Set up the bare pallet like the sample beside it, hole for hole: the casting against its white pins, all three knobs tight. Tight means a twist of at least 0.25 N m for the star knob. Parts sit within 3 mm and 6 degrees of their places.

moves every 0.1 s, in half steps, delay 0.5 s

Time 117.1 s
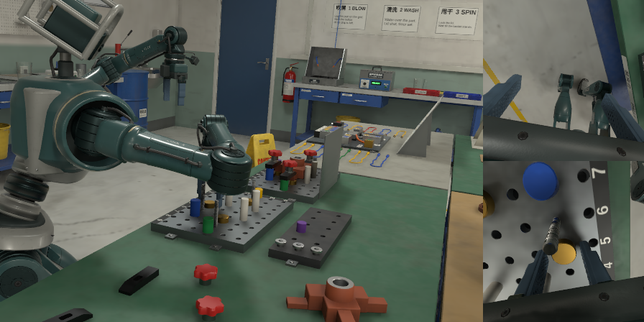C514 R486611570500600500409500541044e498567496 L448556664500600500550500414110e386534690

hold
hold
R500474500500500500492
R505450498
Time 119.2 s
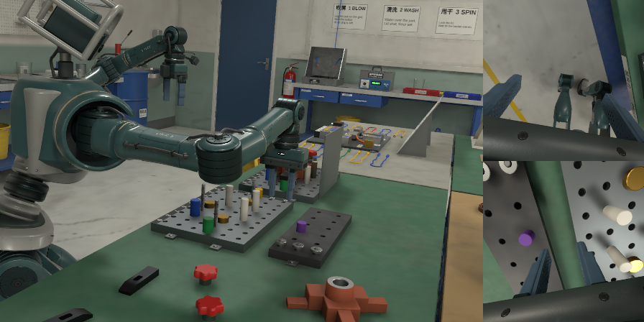C514 R536596541499600501409499541036e493558482 L448556664500600500550500414110e386535690

R499528502
R500516500
hold
hold
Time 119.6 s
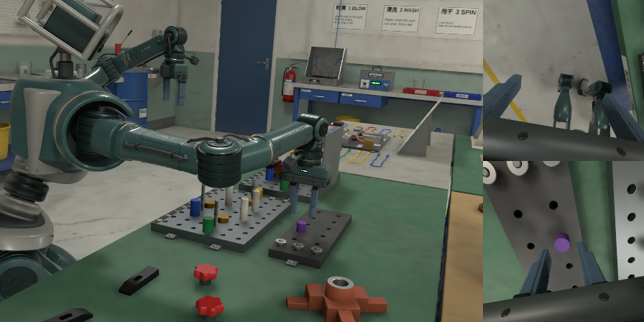C514 R545606534499600501409499541036e493561482 L448556664500600500550500414110e386534690

R500500500
hold
hold
R498502499499500502494
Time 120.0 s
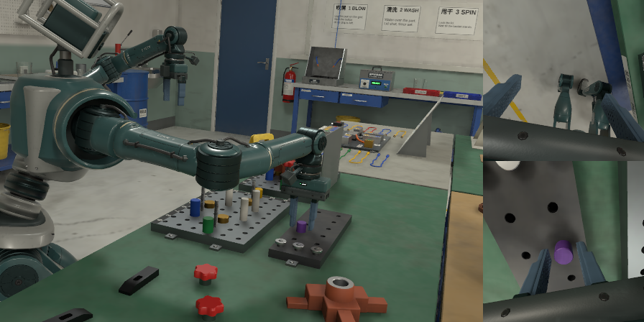C514 R545612534500600500409500541036e492561481 L448556664500600500550500414110e386534690

R498504499499500502464
R500504500500500500500
hold
hold
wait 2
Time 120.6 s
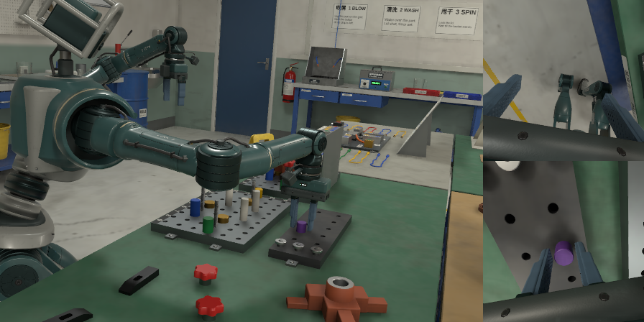C514 R545612534499600500409499541024e493561482 L448556664500600500550500414110e386534690

R500492500
R500482500
R500472500
R498470499
R500466500
R498460504
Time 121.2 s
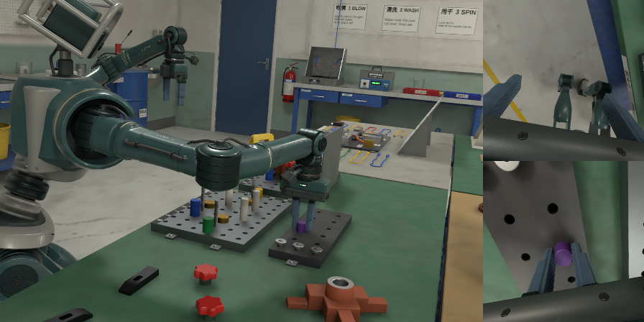C514 R545612534499600500409499541023e492561481 L448556664500600500550500414110e386534690

R491460524
R483468550
R476484570
R471496584
